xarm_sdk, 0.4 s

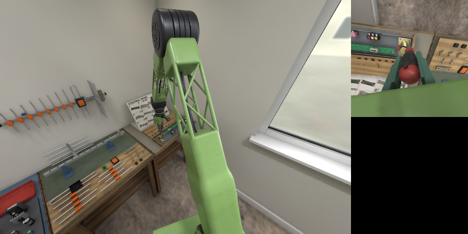R 740 81 158, 0 0 -100, -82 57 0, 32. Base. Camera 25 170 761, 79 -23 -56, -28 -96 0
arm.set_servo_cartesian([740.5, 81.3, 158.1, -179.9, -0.1, -124.9])
arm.set_gripper_position(264)
base.move(0.0, 0.0, 0.0)

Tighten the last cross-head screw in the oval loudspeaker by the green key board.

arm.set_servo_cartesian([740.6, 81.1, 160.4, -179.9, -0.1, -131.2])
arm.set_gripper_position(4)
